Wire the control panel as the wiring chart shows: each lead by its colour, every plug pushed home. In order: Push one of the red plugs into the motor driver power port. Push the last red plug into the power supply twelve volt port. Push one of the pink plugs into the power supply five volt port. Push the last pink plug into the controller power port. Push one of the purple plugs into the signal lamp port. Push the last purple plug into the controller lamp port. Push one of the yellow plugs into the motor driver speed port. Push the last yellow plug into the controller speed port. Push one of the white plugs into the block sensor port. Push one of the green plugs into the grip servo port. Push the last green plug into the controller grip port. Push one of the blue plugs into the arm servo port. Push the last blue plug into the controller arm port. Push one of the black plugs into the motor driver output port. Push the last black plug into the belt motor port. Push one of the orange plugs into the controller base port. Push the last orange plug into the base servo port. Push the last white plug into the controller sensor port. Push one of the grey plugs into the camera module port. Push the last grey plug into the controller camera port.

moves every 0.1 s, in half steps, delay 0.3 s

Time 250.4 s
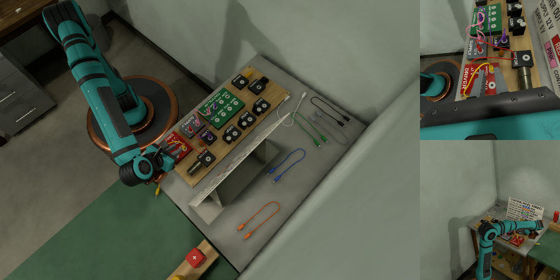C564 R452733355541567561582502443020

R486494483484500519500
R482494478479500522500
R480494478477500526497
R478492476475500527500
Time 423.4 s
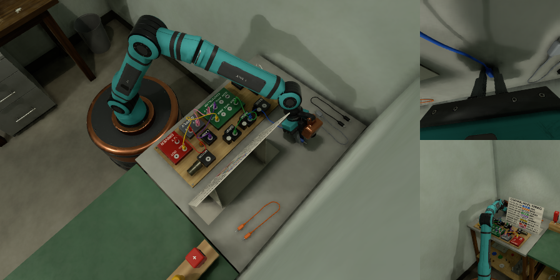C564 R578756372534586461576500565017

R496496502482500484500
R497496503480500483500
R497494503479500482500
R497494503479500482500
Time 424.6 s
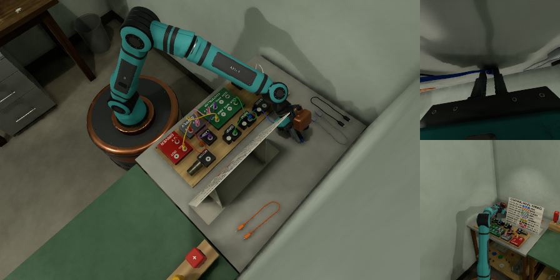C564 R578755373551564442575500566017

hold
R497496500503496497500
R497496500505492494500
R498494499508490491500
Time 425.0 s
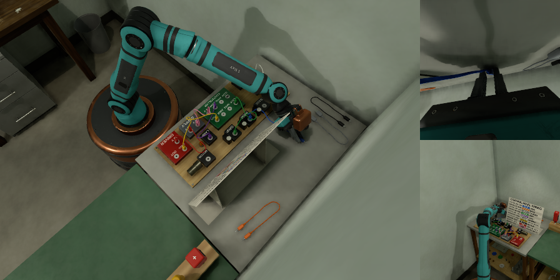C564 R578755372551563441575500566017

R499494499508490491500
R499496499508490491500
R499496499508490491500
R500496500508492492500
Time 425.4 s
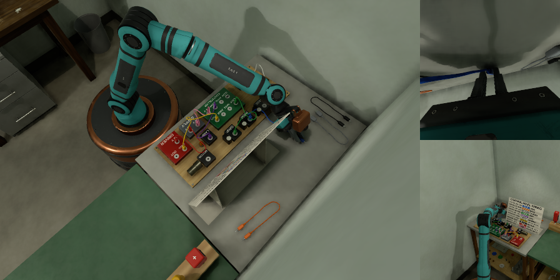C564 R578755372556563446572495569017

R499496501509490492500
R499496501509490492500
R497494500507490493500
hold
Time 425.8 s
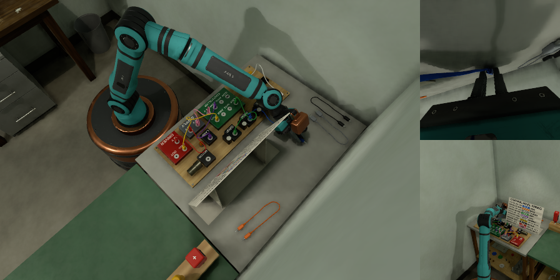C564 R578755372562562453568488573017

R498496501503498497500
hold
hold
R497496500
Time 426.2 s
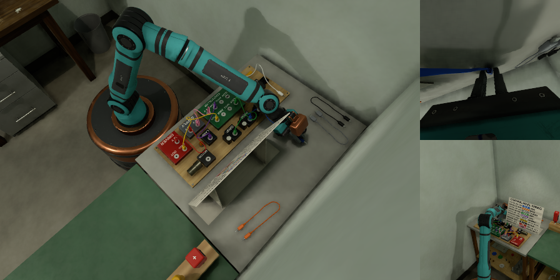C564 R578755372566562458563483575017

R497496500499500498483
hold
hold
hold
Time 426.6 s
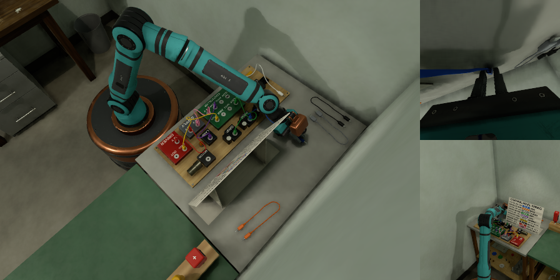C564 R578755372567562459564482575017

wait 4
R498494501
R498492501
R500486503
R498482504
R500476506
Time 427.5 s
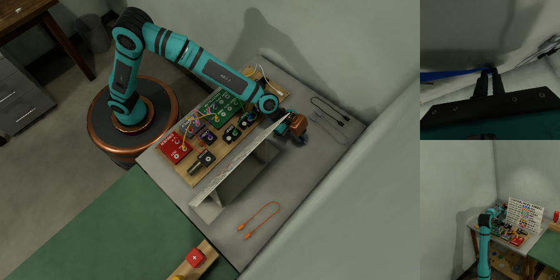C564 R578755372567561458563482575011

R499472508
R501470507
R499468508498498501500
R498466510497498505500
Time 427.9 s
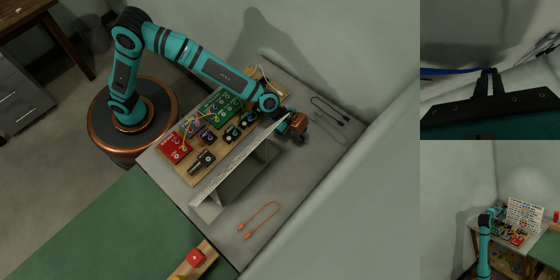C564 R579752373567561458563482575011

R495466512494496508500
R492464515489494512500
R486464517484490518500
R482460522480488524500
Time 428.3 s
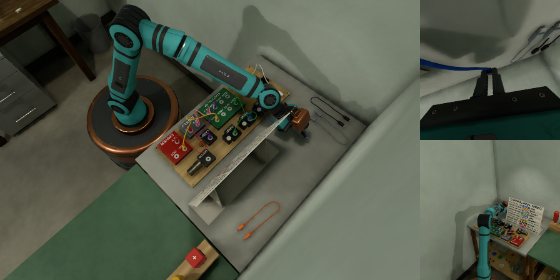C564 R579747374567562458563483576011

R478458527478486527500
R477456530479486528500
R477458529479486530500
R479458529480484531500
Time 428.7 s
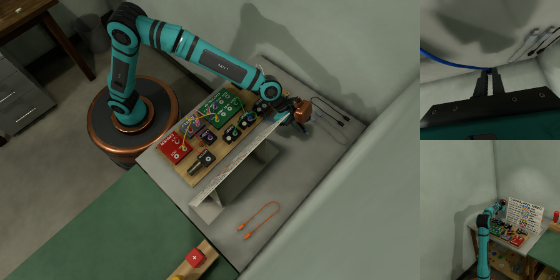C564 R577741377562565456560497580011

R478458528479484530500
R475458529481484530500
R473460529481484531500
R469462532483482532500
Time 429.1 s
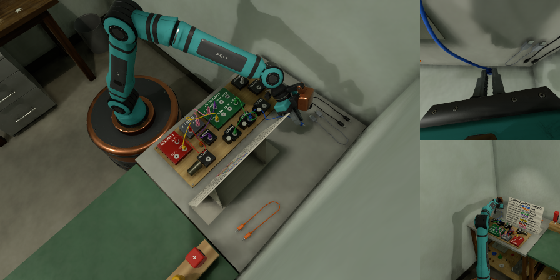C564 R573734382554569452551518584011

R466468531482482533500
R461472531485482532500
R459476532484482533500
R455478531487482533500
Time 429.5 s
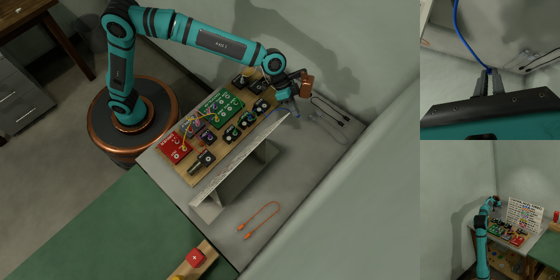C564 R569727388545573449536538585011

R454482530486482533500
R455482531488482533500
R456482534488480534500
R454480533490480535500
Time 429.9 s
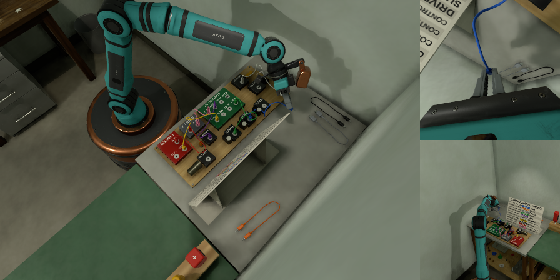C564 R562723393536576446516552584011

R454482532492480534500
R454482531491482533500
R453484529493482533500
R450486524494480536500
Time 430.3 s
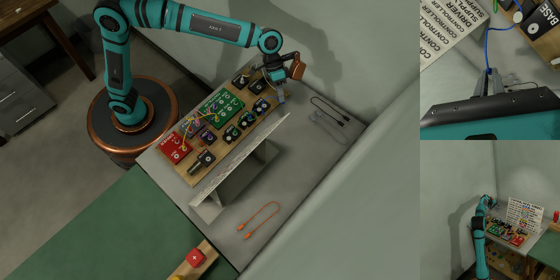C564 R554720399526579444494559580011

R451488519494480534500
R465492512496488522500
hold
R495498502501500503500
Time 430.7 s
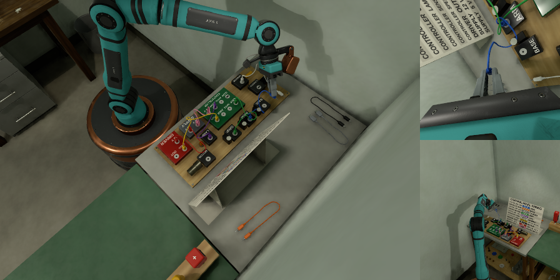C564 R546718404516581443471559575011

hold
hold
R478496502499492511500
R459496505497484523500
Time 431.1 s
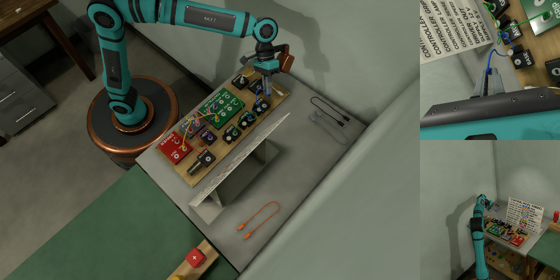C564 R542717406511581442461557573011

R445494508497480533500
R442494508499480535500
R442496507499480534500
R442498506499480536500
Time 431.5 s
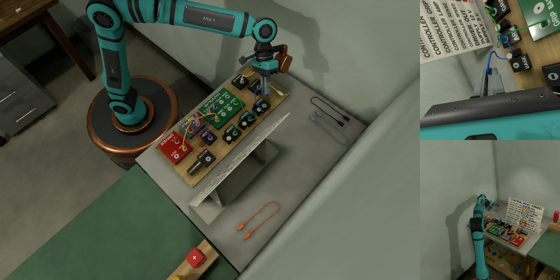C564 R539717406509581442455555570011

R442498506500480535500
R443498507501480535500
R444498506503480534500
R444498506504480535500
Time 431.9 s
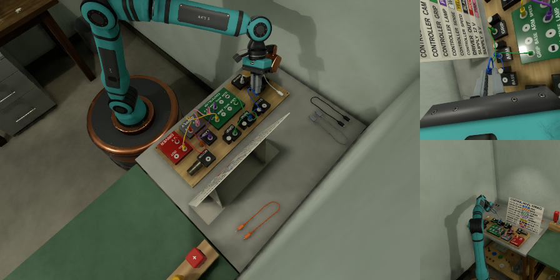C564 R529717407499582442435543562011

R447502501506480535500
R450506500506482534500
R453510495505484532500
R455512493504486528500
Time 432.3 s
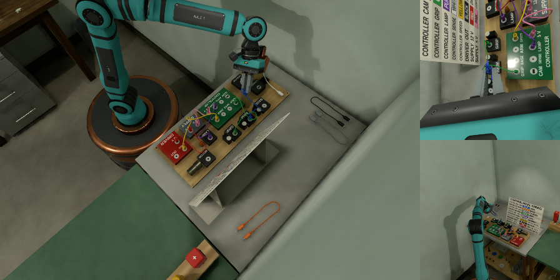C564 R519717408489581442419526553011

R460514492504488521500
R460516491503492516500
R461518492
R463520490500498504500
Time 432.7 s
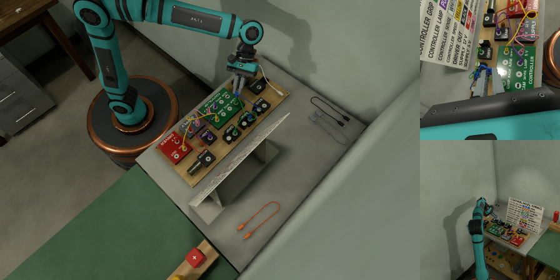C564 R511719407479579443410507544011

R465520489
R466522491
R470522491
R475522493
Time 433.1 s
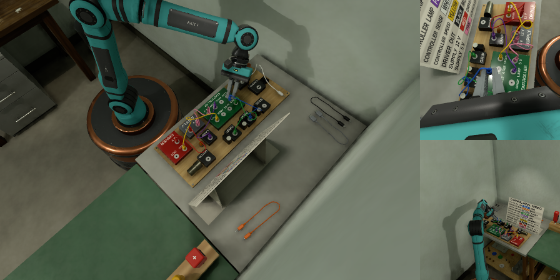C564 R505723406475579443408500540011

R482524493
R489526494
R493526494
R494526496
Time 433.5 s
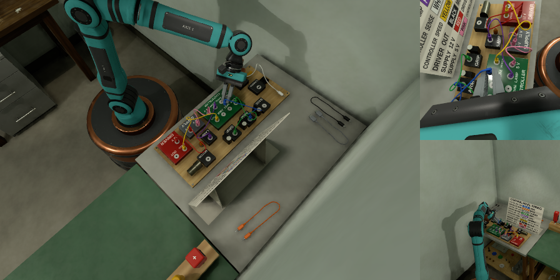C564 R499727404475578443408500540011

R495524498
R497520499
R497516499
R498512501
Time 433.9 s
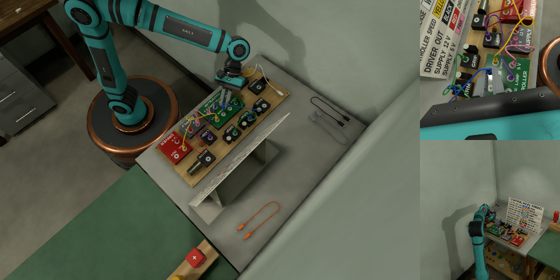C564 R498732403475578443408500540011

R496508502
R498504501
R498502501
hold
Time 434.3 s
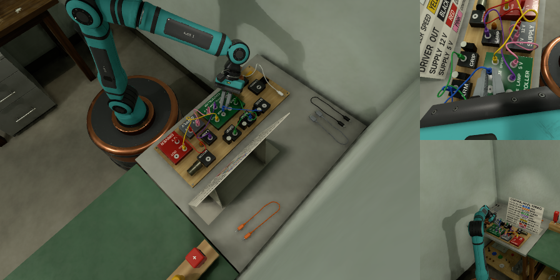C564 R498737402475578443408500540011

hold
hold
R496502502
R496508502
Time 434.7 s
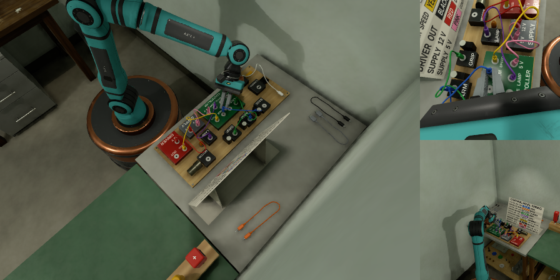C564 R498738402475578443408500540011

R497512503500498500500
R497512503
R497508503
R496506502
R496504500
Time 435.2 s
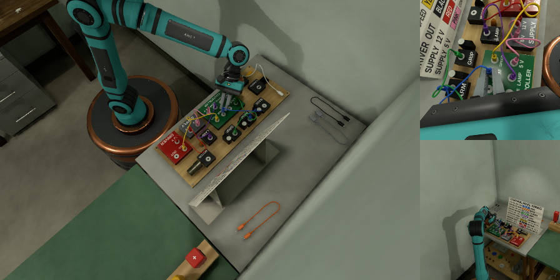C564 R498740403475578443408500539011

R496504500
R497502499
R498502501
hold
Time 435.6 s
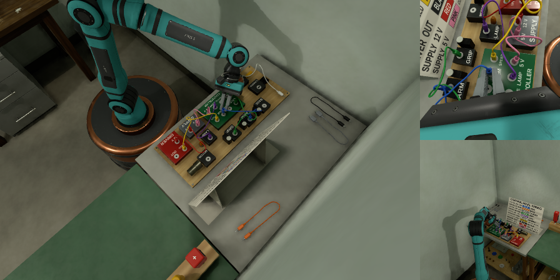C564 R497741403475578443408500539011

hold
hold
hold
hold
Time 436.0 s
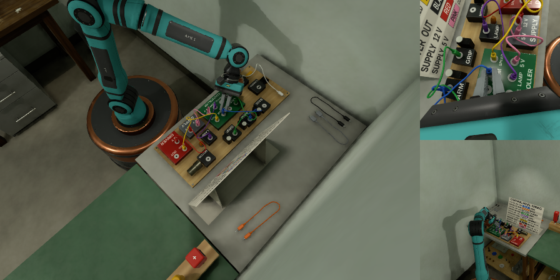C564 R497742403475578443408500539011

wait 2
R498500501
R498502501
R498504501
R497504503
R497506503
R499506503
R498504501
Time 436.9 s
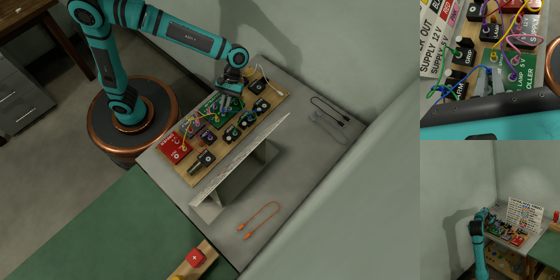C564 R497743403475578443408500539011

R498504501
R498506501
R498508501
R498508501
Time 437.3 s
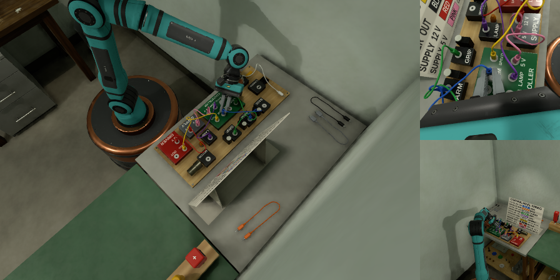C564 R497744403475578442408500539011

R498508501
R498510501
R498510501
hold
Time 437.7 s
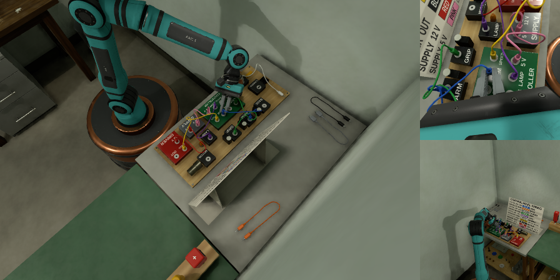C564 R497744403475578442408500539011

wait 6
R498504501
R498502501
R498500501
R498498501
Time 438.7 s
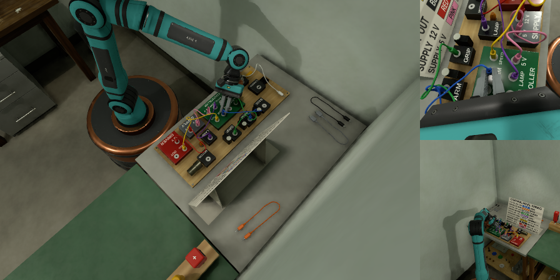C564 R497745403475578442408500539011

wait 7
R498496501
hold
hold
hold
R498494501
hold
hold
hold
hold
R498496501
R498496501498500501514
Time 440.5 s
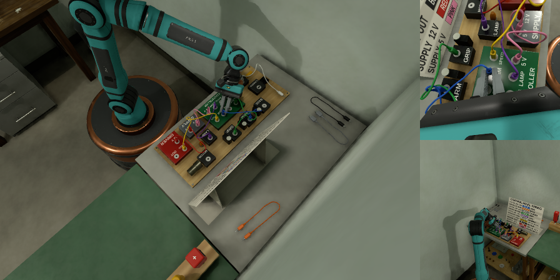C564 R497745403475578443408499539011

R498496501498500501509
R498498501
hold
hold
hold
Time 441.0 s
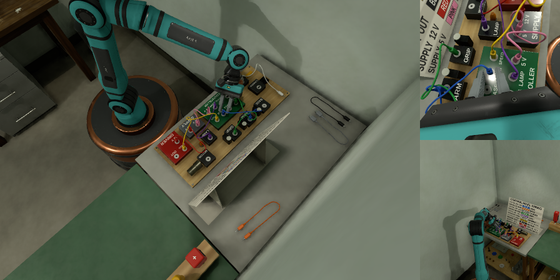C564 R497745403475578443408499539024

R496492502
R498484505
R501472508
R504464514
R504458516
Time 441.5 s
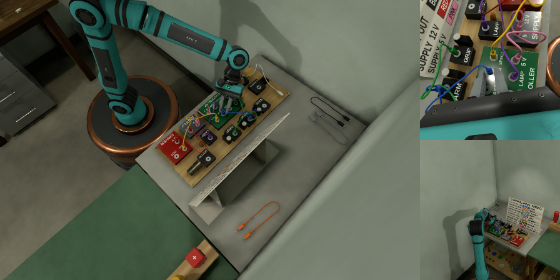C564 R497745403475578443408499539020

R504456516
R504454516
R504456514
R503466512
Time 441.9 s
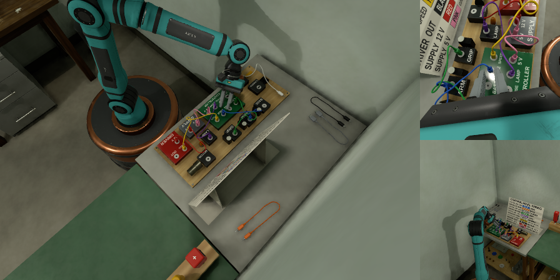C564 R498739405475578443408499539020

R501476508
R500486504
hold
hold
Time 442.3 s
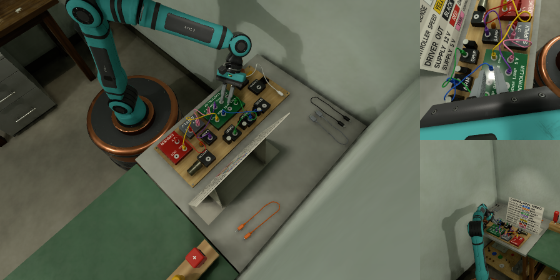C564 R499732407475578443408499539020

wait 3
R498494501
R499490503
R502482504
R502476506
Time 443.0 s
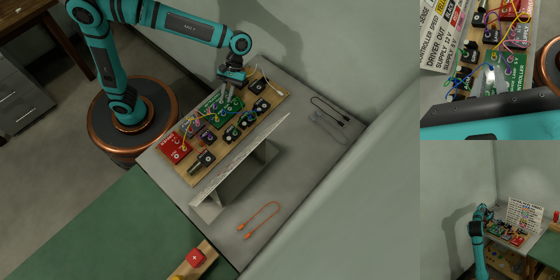C564 R500731408475578443408499539020

R505466507
R508460508501500497504
R510456509500502496500
R512458508499506492500
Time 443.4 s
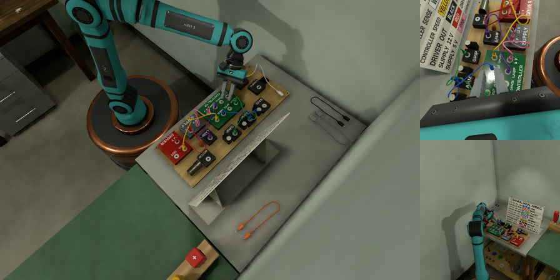C564 R500728408475578443408499539020

R518460506496510486497
R526464504496514480500
R538468500497518475500
R547474499497522470500
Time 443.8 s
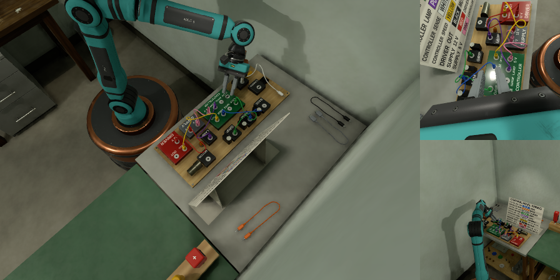C564 R503721410476579443409502541023

R553478497497524468500
R555480496496524465500
R558482494496524464504
R561482493497524465500
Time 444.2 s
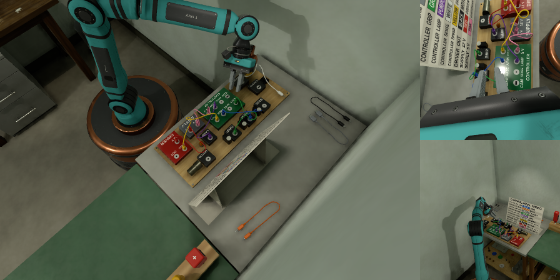C564 R510716410482581444416517552021

R562482495498524466497
R563482493500524466500
R562484493499524465500
R562484492500526465500
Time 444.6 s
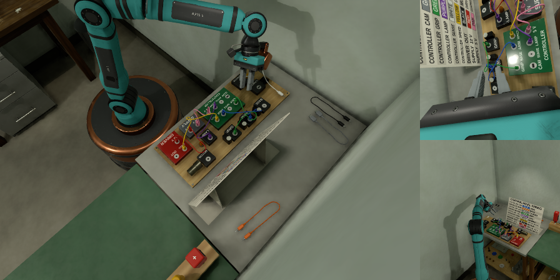C564 R520713409490582444429533562025

R560486493501526464500
R560490492502526467500
R560496490502524466504
R562500490504524466500
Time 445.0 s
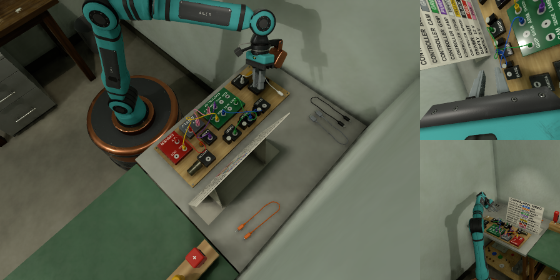C564 R532710408499583445449547572022

R561506490504524465500
R561508490506526466500
R561512490505526466500
R561514489506524467500
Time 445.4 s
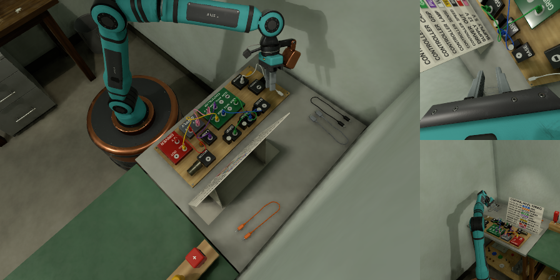C564 R545710406509584446475554580026

R560512488506524466503
R561512486507524466500
R562512486509526468495
R559510487509524469500
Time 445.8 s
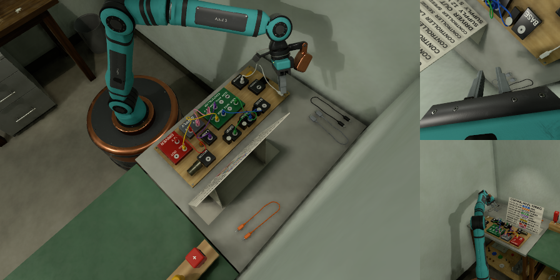C564 R557713404518583447500554584027

R539506493506516479500
hold
hold
hold
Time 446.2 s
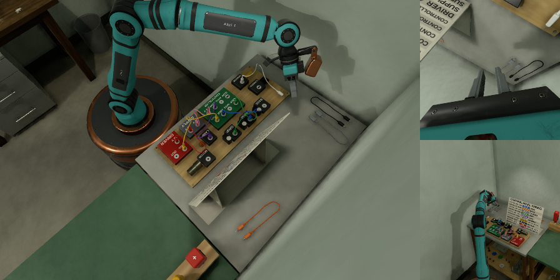C564 R567715402525582448521548585024

hold
hold
hold
R520502496505508488500
R541506492508518477500
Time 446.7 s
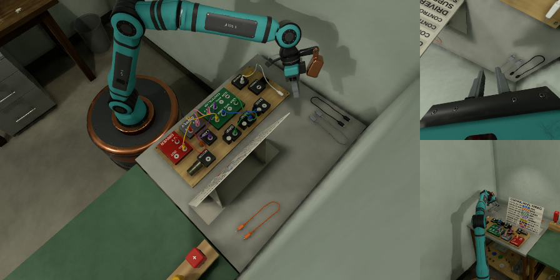C564 R569716401527581448526546585024

R560512489511524469500
R560512490513524467500
R560510488514524467500
R559510487515524468500
R558512489514524469500
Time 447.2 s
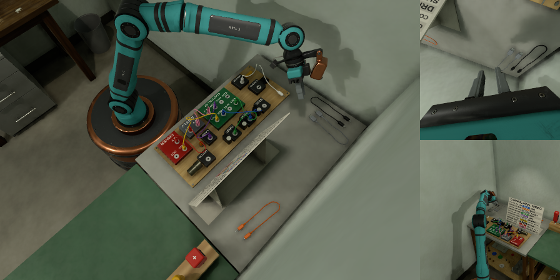C564 R575717400531580449538539584024

R557514489514524467500
R552518490513522471500
R547522491513518474500
R543524492510514478500
